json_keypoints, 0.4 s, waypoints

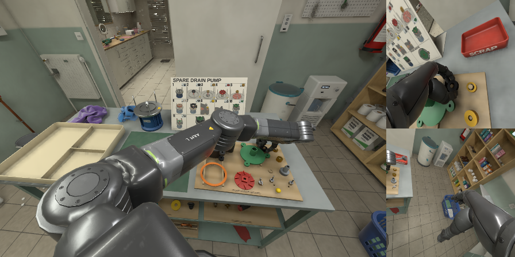R 378 -335 447, 0 0 -100, 100 0 0, 96, tips 15 -12 123, 21 106 124, 4 106 125, -13 107 122, -28 104 102. L 641 146 23, 0 0 -100, -39 -92 0, 26, tips 15 -27 124, 24 -68 125, 6 -69 125, -10 -40 61, -21 -40 55. Base. Head 45 40. Camera 65 58 564, 52 54 -66, 71 -71 -2
{"right": {"points": [377.8, -335.0, 567.4, 319.9, -334.7, 447.4, 435.9, -334.5, 447.4], "thumb": [14.9, -11.9, 123.1], "index": [21.1, 105.6, 124.2], "middle": [3.9, 106.3, 125.3], "ring": [-12.5, 106.7, 121.6], "little": [-28.2, 104.4, 102.2]}, "left": {"points": [641.1, 146.2, 143.5, 631.8, 124.9, 23.5, 649.7, 167.7, 23.5], "thumb": [15.3, -26.8, 124.1], "index": [24.0, -67.8, 125.4], "middle": [6.3, -68.7, 124.9], "ring": [-9.8, -40.4, 61.5], "little": [-21.0, -40.0, 55.4]}, "base": [0.0, 0.0, 0.000], "head": [0.787, 0.699]}

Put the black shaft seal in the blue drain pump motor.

{"right": {"points": [377.9, -334.9, 567.4, 320.0, -334.6, 447.3, 436.0, -334.4, 447.4]}, "left": {"points": [641.4, 146.3, 146.3, 634.9, 131.8, 26.3, 647.1, 161.1, 26.3], "thumb": [16.9, -45.0, 119.2], "index": [22.8, -56.9, 122.4], "middle": [6.2, -58.8, 121.9], "ring": [-9.8, -41.3, 57.1], "little": [-21.3, -40.8, 52.4]}, "base": [-0.1, 0.1, 0.000]}
